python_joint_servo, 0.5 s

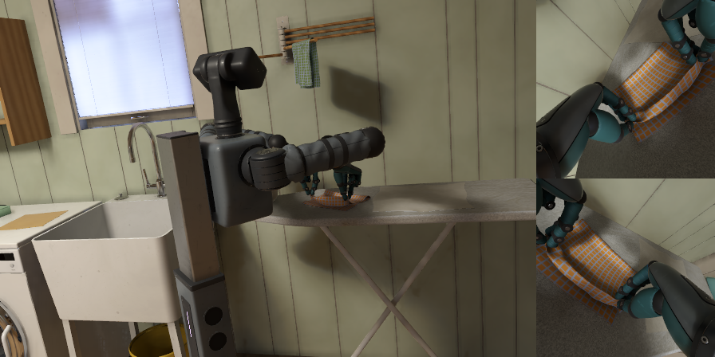R joints 95 15 -99 97 -122 65 -109, 479 69 923, 1 0 -100, 93 37 1, 0, tips 14 39 125, 24 50 126, 7 52 126, -10 43 56, -22 42 51. L joints 112 68 -119 126 56 -61 71, 439 223 922, 0 0 -100, -100 -4 0, 0, tips 14 -40 123, 25 -50 125, 6 -59 123, -10 -43 56, -22 -42 51. Torso joints 694. Camera -455 -1115 1357, 47 86 -22, 86 -50 -12
right.servo_j([1.657, 0.253, -1.729, 1.694, -2.131, 1.139, -1.910])
right.gripper.move(0.000)
right.move_thumb(0.014, 0.039, 0.125)
right.move_index(0.024, 0.050, 0.126)
right.move_middle(0.007, 0.052, 0.126)
right.move_ring(-0.010, 0.043, 0.056)
right.move_little(-0.022, 0.042, 0.051)
left.servo_j([1.962, 1.183, -2.085, 2.197, 0.981, -1.073, 1.234])
left.gripper.move(0.000)
left.move_thumb(0.014, -0.040, 0.123)
left.move_index(0.025, -0.050, 0.125)
left.move_middle(0.006, -0.059, 0.123)
left.move_ring(-0.010, -0.043, 0.056)
left.move_little(-0.022, -0.042, 0.051)
torso.move(0.694)

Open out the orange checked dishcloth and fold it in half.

right.servo_j([1.624, 0.267, -1.762, 1.760, -2.196, 1.149, -1.841])
right.gripper.move(0.001)
right.move_thumb(0.016, 0.051, 0.120)
right.move_index(0.022, 0.046, 0.124)
right.move_middle(0.006, 0.048, 0.123)
right.move_ring(-0.010, 0.043, 0.057)
right.move_little(-0.021, 0.041, 0.051)
left.servo_j([1.903, 1.201, -2.104, 2.254, 0.882, -1.071, 1.308])
left.move_thumb(0.016, -0.046, 0.121)
left.move_index(0.023, -0.047, 0.124)
left.move_middle(0.006, -0.059, 0.124)
left.move_ring(-0.010, -0.042, 0.057)
left.move_little(-0.021, -0.041, 0.051)
